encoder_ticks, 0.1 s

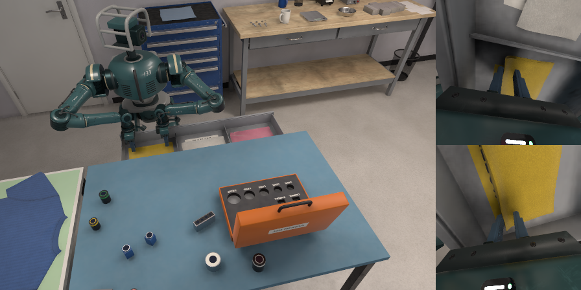R joints 87 29 -116 136 -120 77 23, 274 -91 722, 14 0 -99, 99 -1 14, 22. L joints 76 34 -105 137 57 -85 16, 275 96 723, 14 0 -99, 99 -1 14, 22. Torso joints 268. Base. Camera 1543 155 1857, -71 14 -69, 21 98 -3
3040,2378,731,3597,687,2920,2314,22,2913,2438,849,3601,2700,1080,2227,22,268,0,0,2048

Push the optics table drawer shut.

3042,2377,734,3605,690,2926,2322,22,2914,2437,851,3612,2702,1074,2236,22,268,0,0,2048
